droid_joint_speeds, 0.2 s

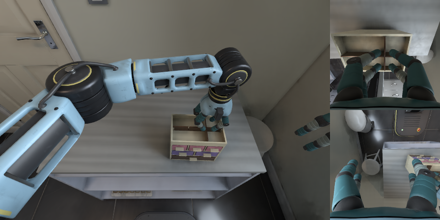R joints 46 121 -31 134 -62 88 114, 286 -380 319, 0 0 -100, 0 100 0, 112, tips 19 -66 131, 19 66 131, -19 66 131, -19 -66 131. L joints 87 -11 -89 71 -94 91 -10, 404 -144 195, 0 0 -100, -5 -100 0, 16, tips 19 16 131, 19 -16 131, -19 -16 131, -19 16 131. Torso joints 731. Base. Head 0 53. Camera 127 -3 633, 60 0 -80, 0 -100 0

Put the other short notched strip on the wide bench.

[0.00, 0.00, 0.00, 0.00, 0.00, 0.00, 0.00, 0.00, 0.000, 0.000, 0.000, 0.000, 0.000, 0.000, 0.000, 0.000, 0.000, 0.000, 0.000, 0.000, 0.00, 0.02, -0.01, 0.02, 0.00, -0.01, 0.00, 0.86, 0.000, 0.000, 0.000, 0.000, 0.000, 0.000, 0.000, 0.000, 0.000, 0.000, 0.000, 0.000, 0.000, 0.000, 0.000, 0.00, 0.00, 0.00]
